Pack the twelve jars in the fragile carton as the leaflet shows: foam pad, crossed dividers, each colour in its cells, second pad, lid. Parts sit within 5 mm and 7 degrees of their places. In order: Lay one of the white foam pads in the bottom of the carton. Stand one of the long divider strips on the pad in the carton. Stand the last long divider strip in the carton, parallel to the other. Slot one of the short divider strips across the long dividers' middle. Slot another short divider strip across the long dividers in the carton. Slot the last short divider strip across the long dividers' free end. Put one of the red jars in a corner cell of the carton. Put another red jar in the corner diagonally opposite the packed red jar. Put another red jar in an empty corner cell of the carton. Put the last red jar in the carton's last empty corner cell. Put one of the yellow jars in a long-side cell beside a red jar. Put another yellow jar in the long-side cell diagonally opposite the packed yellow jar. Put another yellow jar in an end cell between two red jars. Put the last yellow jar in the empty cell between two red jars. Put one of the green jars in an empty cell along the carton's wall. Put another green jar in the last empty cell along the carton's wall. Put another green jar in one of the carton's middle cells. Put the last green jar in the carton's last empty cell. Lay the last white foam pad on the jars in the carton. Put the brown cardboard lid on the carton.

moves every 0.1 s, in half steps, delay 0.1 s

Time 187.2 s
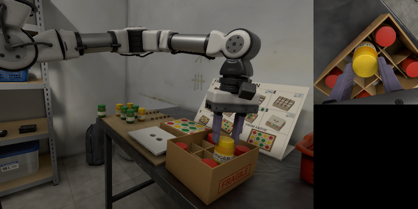C514 R546546344500600500400500494040e479478405

R498518500
R500518500
R500520500
R500520500
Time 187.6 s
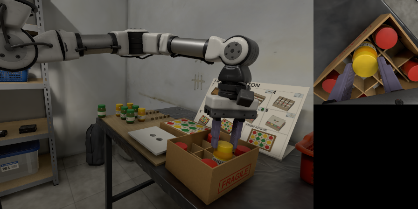C514 R545550344500600500400500494040e480479405

R500520500
R498518498
R498516498
R500514500
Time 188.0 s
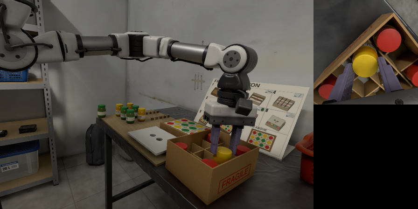C514 R545554344500600500400500494040e480482405

R502512500
R502512500
R502510500
R502510500
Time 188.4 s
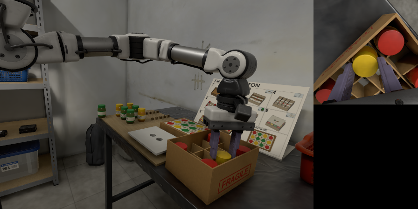C514 R545557344500600500400500494040e481483405

R500508500
R500506500
hold
R500500500
